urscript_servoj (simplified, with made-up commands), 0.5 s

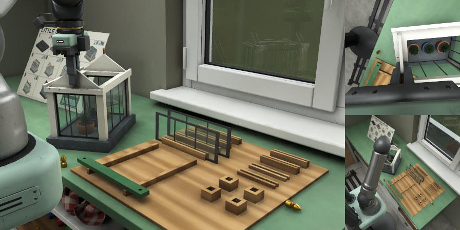R joints -12 33 37 114 -29 42 -57, 384 309 974, 0 0 -100, 83 56 0, 5. Torso joints 588. Camera -117 -582 1209, 66 68 -32, 72 -69 0
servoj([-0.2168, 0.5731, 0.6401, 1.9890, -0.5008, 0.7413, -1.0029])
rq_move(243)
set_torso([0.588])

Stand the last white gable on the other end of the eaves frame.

rq_move(208)
